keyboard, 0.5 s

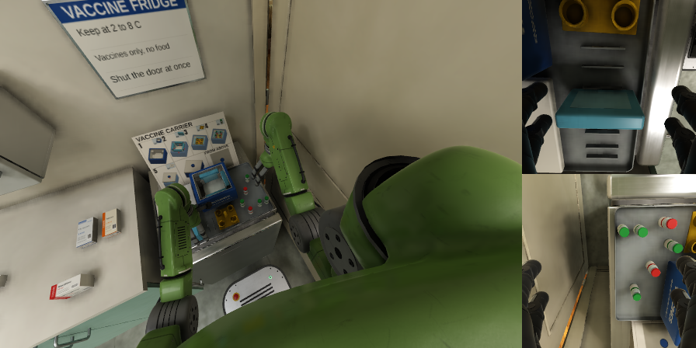R 44 601 408, 0 100 0, -90 0 -44, 126, tips 18 -74 147, 18 74 147, -18 74 147, -18 -74 147. L -264 725 231, 0 100 0, 44 0 -90, 121, tips 18 69 147, 18 -68 147, -18 -69 147, -18 69 147. Base. Camera 1656, 0 83 56, 100 0 0

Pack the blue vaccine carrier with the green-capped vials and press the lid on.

L> f4 w1 x26 thumb 0 -18 3 index 0 17 3 middle 0 7 1 ring 0 -15 3
